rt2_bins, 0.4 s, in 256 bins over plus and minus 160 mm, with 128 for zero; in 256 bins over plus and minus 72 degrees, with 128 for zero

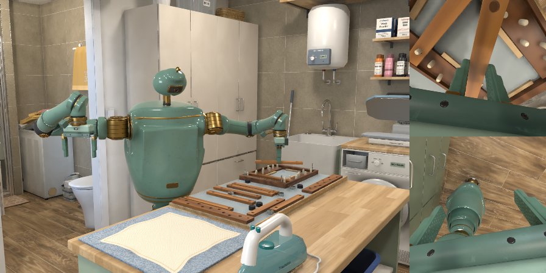R 267 -420 212, 0 0 -100, -50 -87 0, 110. L 233 546 105, 0 0 -100, -87 49 0, 27. Base. Camera 1829 -497 497, -92 37 -14, 37 93 0

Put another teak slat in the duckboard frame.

0 128 128 128 128 128 128 0 112 156 109 128 128 80 255 128 128 128
